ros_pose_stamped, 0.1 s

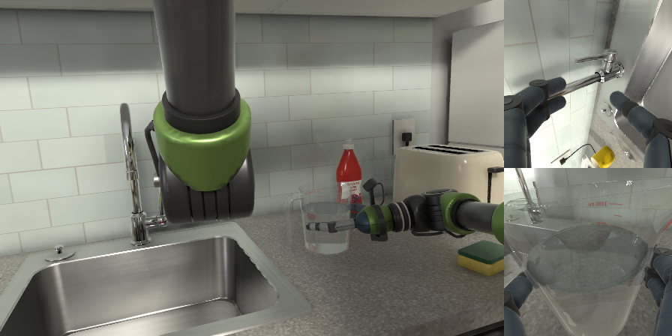R 588 -144 71, 85 50 -18, 50 -86 0, 103, tips 0 -60 146, 12 62 146, -12 60 147. L 715 186 214, 76 25 -60, -62 0 -78, 49, tips 0 34 145, 12 -33 147, -12 -33 147. Camera -119 259 344, 94 -30 -18, -32 -95 -6
right_pose: {position: {x: 0.5877, y: -0.1436, z: 0.0712}, orientation: {x: -0.740, y: -0.199, z: -0.620, w: 0.168}}
right_gripper: {position: 0.1032}
right_thumb: {thumb_x: 0.0000, thumb_y: -0.0596, thumb_z: 0.1457}
right_index: {index_x: 0.0115, index_y: 0.0615, index_z: 0.1462}
right_middle: {middle_x: -0.0115, middle_y: 0.0599, middle_z: 0.1471}
left_pose: {position: {x: 0.7148, y: 0.1855, z: 0.2135}, orientation: {x: -0.670, y: 0.593, z: -0.225, w: 0.385}}
left_gripper: {position: 0.0492}
left_thumb: {thumb_x: 0.0000, thumb_y: 0.0337, thumb_z: 0.1454}
left_index: {index_x: 0.0115, index_y: -0.0327, index_z: 0.1469}
left_middle: {middle_x: -0.0115, middle_y: -0.0326, middle_z: 0.1467}

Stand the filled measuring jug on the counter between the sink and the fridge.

right_pose: {position: {x: 0.5871, y: -0.1426, z: 0.0703}, orientation: {x: -0.740, y: -0.200, z: -0.620, w: 0.166}}
right_gripper: {position: 0.0882}
right_thumb: {thumb_x: 0.0000, thumb_y: -0.0426, thumb_z: 0.1477}
right_index: {index_x: 0.0115, index_y: 0.0495, index_z: 0.1482}
right_middle: {middle_x: -0.0115, middle_y: 0.0459, middle_z: 0.1491}
left_pose: {position: {x: 0.7143, y: 0.1860, z: 0.2137}, orientation: {x: -0.670, y: 0.593, z: -0.225, w: 0.385}}
left_thumb: {thumb_x: 0.0000, thumb_y: 0.0334, thumb_z: 0.1456}
left_index: {index_x: 0.0115, index_y: -0.0322, index_z: 0.1468}
left_middle: {middle_x: -0.0115, middle_y: -0.0330, middle_z: 0.1467}
